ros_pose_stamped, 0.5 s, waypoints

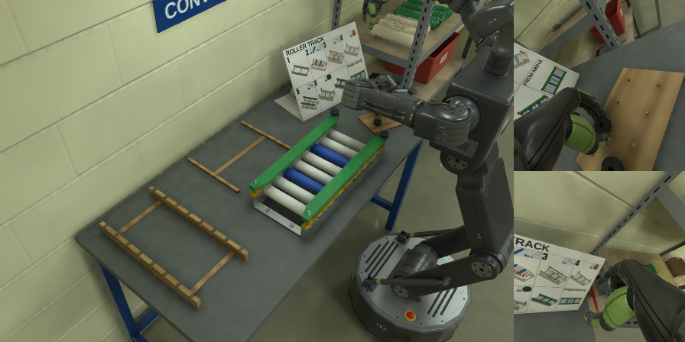R 563 -266 352, 0 0 -100, 77 -64 0, 34, tips 15 13 124, 15 81 126, 6 44 74, -10 40 66, -21 39 60. L 404 -197 29, 0 0 -100, -50 87 0, 25, tips 15 -27 124, 24 -66 125, 6 -67 125, -10 -40 64, -21 -40 58. Base. Camera -158 1306 1156, 45 -55 -70, -77 -63 0
right_pose: {position: {x: 0.5630, y: -0.2661, z: 0.3521}, orientation: {x: -0.906, y: -0.423, z: 0.001, w: 0.001}}
right_gripper: {position: 0.0343}
right_thumb: {thumb_x: 0.0154, thumb_y: 0.0129, thumb_z: 0.1244}
right_index: {index_x: 0.0154, index_y: 0.0806, index_z: 0.1258}
right_middle: {middle_x: 0.0064, middle_y: 0.0438, middle_z: 0.0742}
right_ring: {ring_x: -0.0096, ring_y: 0.0402, ring_z: 0.0659}
right_little: {little_x: -0.0211, little_y: 0.0389, little_z: 0.0596}
left_pose: {position: {x: 0.4043, y: -0.1973, z: 0.0291}, orientation: {x: 0.258, y: -0.966, z: 0.000, w: 0.001}}
left_gripper: {position: 0.0251}
left_thumb: {thumb_x: 0.0154, thumb_y: -0.0266, thumb_z: 0.1243}
left_index: {index_x: 0.0239, index_y: -0.0663, index_z: 0.1252}
left_middle: {middle_x: 0.0061, middle_y: -0.0671, middle_z: 0.1251}
left_ring: {ring_x: -0.0097, ring_y: -0.0400, ring_z: 0.0637}
left_little: {little_x: -0.0209, little_y: -0.0396, little_z: 0.0578}
base: {forward: 0.0000, left: 0.0000, turn_left: 0.000}

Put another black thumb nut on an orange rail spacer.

right_pose: {position: {x: 0.5629, y: -0.2663, z: 0.3520}, orientation: {x: -0.906, y: -0.423, z: 0.001, w: 0.000}}
right_gripper: {position: 0.0342}
right_thumb: {thumb_x: 0.0154, thumb_y: 0.0131, thumb_z: 0.1244}
right_index: {index_x: 0.0154, index_y: 0.0804, index_z: 0.1258}
right_middle: {middle_x: 0.0064, middle_y: 0.0440, middle_z: 0.0736}
right_ring: {ring_x: -0.0097, ring_y: 0.0399, ring_z: 0.0651}
right_little: {little_x: -0.0207, little_y: 0.0393, little_z: 0.0597}
left_pose: {position: {x: 0.4047, y: -0.1976, z: 0.0419}, orientation: {x: 0.251, y: -0.968, z: 0.001, w: 0.000}}
left_gripper: {position: 0.0101}
left_thumb: {thumb_x: 0.0170, thumb_y: -0.0444, thumb_z: 0.1190}
left_index: {index_x: 0.0229, index_y: -0.0573, index_z: 0.1232}
left_middle: {middle_x: 0.0061, middle_y: -0.0571, middle_z: 0.1221}
left_ring: {ring_x: -0.0097, ring_y: -0.0400, ring_z: 0.0589}
left_little: {little_x: -0.0209, little_y: -0.0394, little_z: 0.0543}
base: {forward: 0.0005, left: 0.0004, turn_left: 0.000}
